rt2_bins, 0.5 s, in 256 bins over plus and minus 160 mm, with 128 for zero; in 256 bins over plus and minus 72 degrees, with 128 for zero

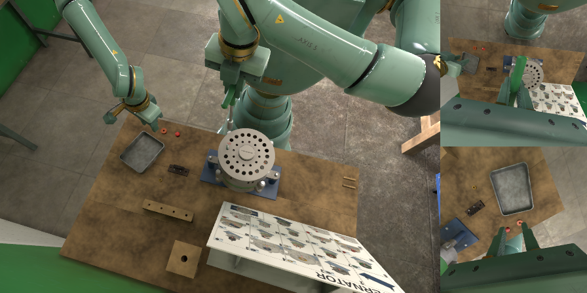R 367 -334 891, -1 0 -100, -33 -94 0, 33. L 340 -83 1125, 0 -1 -100, 11 99 -1, 14. Base. Camera 675 -20 1574, -40 -11 -91, -28 96 0

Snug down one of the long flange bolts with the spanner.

0 128 128 128 128 128 128 179 129 164 136 129 129 232 255 128 128 128
